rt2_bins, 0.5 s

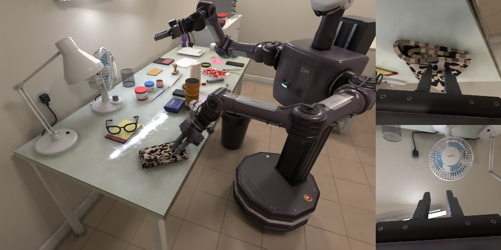R 616 -448 355, 87 -35 -34, 37 93 0, 30. L 687 6 33, 71 1 -70, -5 100 -3, 23. Camera 878 604 631, -30 -74 -60, -93 37 1

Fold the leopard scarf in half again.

0 128 128 128 128 128 128 185 129 120 128 128 124 128 234
